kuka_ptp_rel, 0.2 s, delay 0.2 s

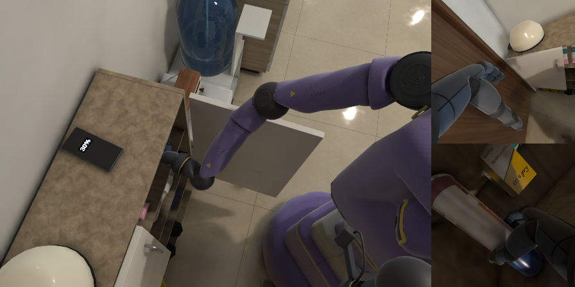R joints 50 39 -87 52 -19 -82 40, 515 -581 899, -18 -98 -2, 98 -18 -1, 48, tips 17 4 107, 26 67 107, 7 67 107. L joints 113 6 -87 93 74 -92 86, 473 -44 1252, 0 0 -100, -100 0 0, 83, tips 17 11 104, 26 -92 107, 7 -92 107. Torso joints 435. Camera 571 -144 1841, -20 -32 -93, -87 49 2

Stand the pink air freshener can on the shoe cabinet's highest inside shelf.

R: GRIP(36.6)
R: SET_thumb({thumb_x -1.1, thumb_y -32.9, thumb_z 2.9})
R: SET_index({index_x 0.0, index_y 24.8, index_z 9.0})
R: SET_middle({middle_x 0.0, middle_y 14.4, middle_z 4.0})
